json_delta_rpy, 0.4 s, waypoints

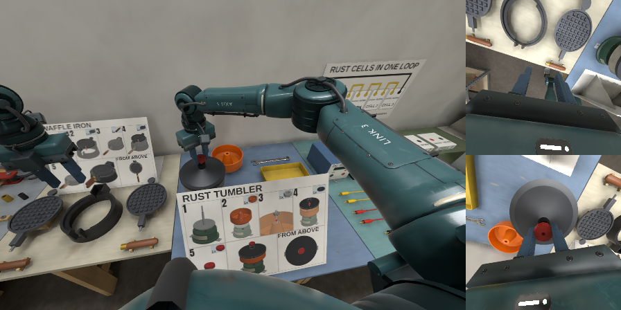R 554 -34 228, 1 0 -100, -43 90 -1, 31. L 493 303 290, 1 0 -100, -1 -100 0, 46. Base. Head -16 41. Camera 110 -23 615, 73 -21 -66, -27 -96 0

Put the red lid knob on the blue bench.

{"right": {"position": {"x": -3.4, "y": -5.2, "z": 52.4}, "rotation": {"roll": 0.0, "pitch": -0.1, "yaw": -1.0}, "grip": 0.00}, "left": {"position": {"x": 4.3, "y": -27.3, "z": -1.1}}, "base": {"forward": -0.1, "left": 0.1, "turn_left": 0.0}, "head": {"pan": 0.0, "tilt": -0.1}}
